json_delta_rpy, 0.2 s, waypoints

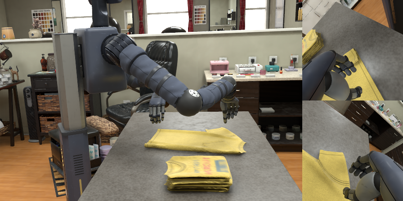R 566 -195 103, 6 7 -100, 64 76 9, 35, tips 15 22 124, 21 71 125, 4 72 125, -13 72 122, -28 75 109. L 281 -19 98, 6 7 -100, 63 77 9, 35, tips 15 -22 124, 21 -72 125, 4 -72 125, -12 -73 122, -28 -74 109. Base. Camera -296 -1421 543, 36 90 -23, 92 -38 -4

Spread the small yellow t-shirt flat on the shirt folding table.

{"right": {"position": {"x": 14.2, "y": 33.2, "z": -4.0}, "rotation": {"roll": -1.1, "pitch": 0.8, "yaw": 0.8}, "grip": 0.37, "thumb": {"thumb_x": 0.1, "thumb_y": -0.1, "thumb_z": 0.0}, "index": {"index_x": 0.0, "index_y": 0.5, "index_z": 0.0}, "middle": {"middle_x": 0.0, "middle_y": -0.3, "middle_z": 0.0}, "ring": {"ring_x": 0.0, "ring_y": -0.1, "ring_z": 0.0}, "little": {"little_x": 0.1, "little_y": -0.2, "little_z": 0.0}}, "left": {"position": {"x": 14.5, "y": 16.7, "z": -5.5}, "rotation": {"roll": -0.9, "pitch": 0.8, "yaw": 0.5}, "thumb": {"thumb_x": 0.1, "thumb_y": 0.3, "thumb_z": 0.0}, "index": {"index_x": 0.0, "index_y": -0.1, "index_z": 0.0}, "middle": {"middle_x": 0.0, "middle_y": 0.1, "middle_z": 0.0}, "ring": {"ring_x": 0.0, "ring_y": 0.1, "ring_z": 0.0}, "little": {"little_x": 0.1, "little_y": 0.2, "little_z": 0.0}}, "base": {"forward": 0.2, "left": 0.0, "turn_left": 0.0}}
